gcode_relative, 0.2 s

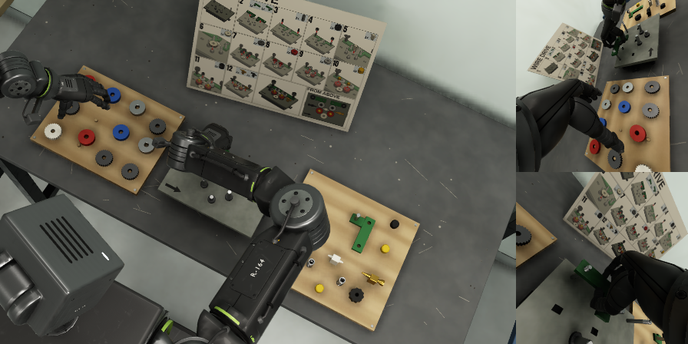R 530 6 76, -1 -10 -99, 100 -3 -1, 11, tips 14 24 90, 14 56 91, 5 38 53, -9 36 47, -18 35 42. L 450 282 144, 0 0 -100, -71 71 0, 81, tips 13 10 103, 18 -89 104, 3 -90 105, -11 -90 102, -24 -88 86. Base. Camera 34 -251 1396, 35 10 -93, 46 -89 8

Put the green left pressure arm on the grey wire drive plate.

T1 G91 G1 X0.5 Y0.9 Z-2.1 A0.0 B0.0 C0.0 S0.0
